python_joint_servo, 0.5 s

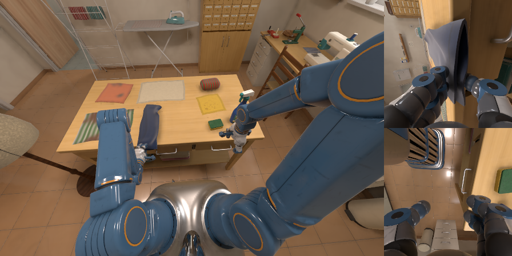R joints -22 17 -32 136 -24 28 12, 328 -231 1052, 0 0 -100, 100 0 0, 56, tips 0 -40 116, 15 39 118, -15 39 118. L joints 10 79 -30 128 -17 -102 1, 422 274 875, 93 0 -36, -36 0 -93, 16, tips 0 31 116, 15 -7 119, -15 -8 120. Torso joints 291. Camera 51 -5 1613, 56 -4 -83, -7 -100 0
right.servo_j([-0.378, 0.296, -0.555, 2.377, -0.412, 0.491, 0.206])
right.gripper.move(0.056)
right.move_thumb(0.000, -0.040, 0.116)
right.move_index(0.015, 0.039, 0.118)
right.move_middle(-0.015, 0.039, 0.118)
left.servo_j([0.175, 1.375, -0.525, 2.239, -0.303, -1.772, 0.016])
left.gripper.move(0.016)
left.move_thumb(0.000, 0.031, 0.116)
left.move_index(0.015, -0.007, 0.119)
left.move_middle(-0.015, -0.008, 0.120)
torso.move(0.291)

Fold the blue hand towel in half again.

right.move_index(0.015, 0.039, 0.117)
left.servo_j([0.175, 1.375, -0.525, 2.239, -0.303, -1.771, 0.016])
left.gripper.move(0.000)
left.move_thumb(0.000, 0.016, 0.111)
left.move_index(0.015, 0.006, 0.111)
left.move_middle(-0.015, 0.005, 0.113)
